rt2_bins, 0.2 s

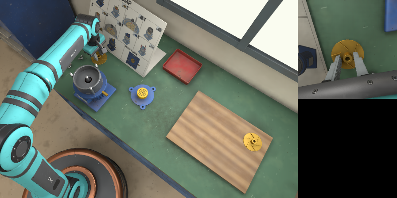R 735 25 22, 0 0 -100, -95 31 0, 30. Camera 226 -367 922, 36 8 -93, 27 -96 2

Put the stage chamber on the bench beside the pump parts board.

0 128 128 133 128 128 128 171
